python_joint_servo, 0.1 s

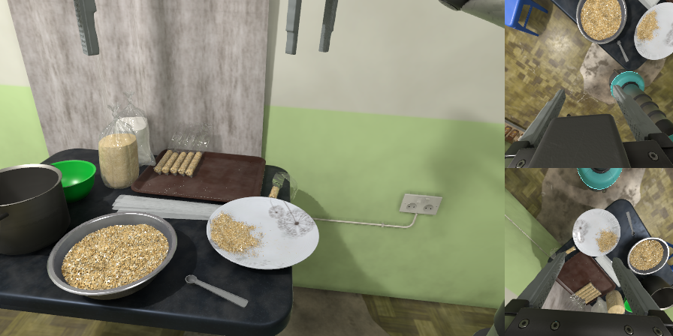R joints 106 15 -75 66 -83 114 -125, 460 -46 444, 0 0 -100, 0 100 0, 80. L joints -26 130 31 73 125 -98 6, 395 389 469, 0 0 -100, 0 -100 0, 80. Torso joints 252. Camera 52 430 510, 67 -58 -47, -64 -77 5
right.servo_j([1.848, 0.265, -1.303, 1.154, -1.449, 1.985, -2.190])
right.gripper.move(0.080)
left.servo_j([-0.460, 2.275, 0.544, 1.271, 2.176, -1.717, 0.097])
left.gripper.move(0.080)
torso.move(0.252)

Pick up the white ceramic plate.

right.servo_j([1.830, 0.271, -1.299, 1.162, -1.449, 1.962, -2.170])
left.servo_j([-0.461, 2.277, 0.544, 1.270, 2.176, -1.718, 0.097])
